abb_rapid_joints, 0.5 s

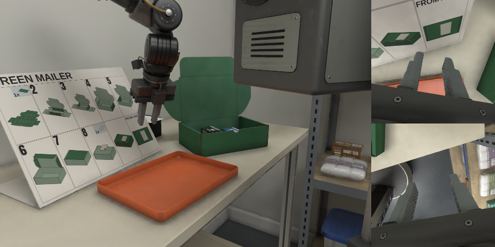R joints 122 40 -121 119 -75 14 -43, 473 -314 241, 3 -8 -100, 45 -89 9, 49. L joints 102 26 -120 128 -72 -28 16, 488 221 125, 40 7 -91, 12 -99 -3, 30. Torso joints 804. Base. Camera -293 458 308, 89 -40 -23, -42 -91 -1
T_ROB_R: MoveAbsJ [122.0,40.0,-121.0,118.7,-74.5,13.6,-43.1], vmax, fine, tool0;
T_ROB_R: g_MoveTo 49.0;
T_ROB_L: MoveAbsJ [101.7,26.3,-119.6,127.5,-72.2,-28.5,15.9], vmax, fine, tool0;
T_ROB_L: g_MoveTo 30.2;
Set_torso [804.2];
Set_base [0.0,0.0,0.0];

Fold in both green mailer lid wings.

T_ROB_R: MoveAbsJ [120.2,23.5,-125.4,89.4,-70.7,29.9,-99.8], vmax, fine, tool0;
T_ROB_R: g_MoveTo 30.0;
T_ROB_L: MoveAbsJ [117.9,21.8,-116.0,110.3,-69.0,6.2,-33.7], vmax, fine, tool0;
T_ROB_L: g_MoveTo 30.7;
